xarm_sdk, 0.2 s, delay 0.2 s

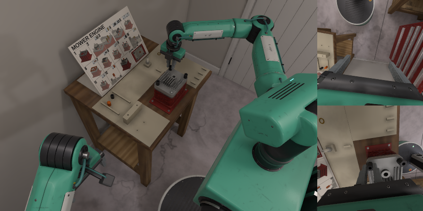R 554 -360 155, 0 0 -100, -100 -4 0, 16. L 420 298 330, 0 0 -100, 0 100 0, 110. Base. Camera 181 337 971, 29 -47 -83, -82 -58 4
right.set_servo_cartesian([553.5, -360.2, 155.4, 180.0, 0.1, -87.9])
right.set_gripper_position(124)
left.set_servo_cartesian([419.7, 297.8, 329.7, 179.9, -0.1, -180.0])
left.set_gripper_position(850)
base.move(0.0, 0.0, 0.0)

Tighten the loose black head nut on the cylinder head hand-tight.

right.set_servo_cartesian([554.5, -360.4, 155.5, 180.2, 0.4, -107.3])
right.set_gripper_position(0)
left.set_servo_cartesian([419.7, 297.8, 329.5, 179.9, 0.0, -180.0])
base.move(0.1, 0.0, 0.0)
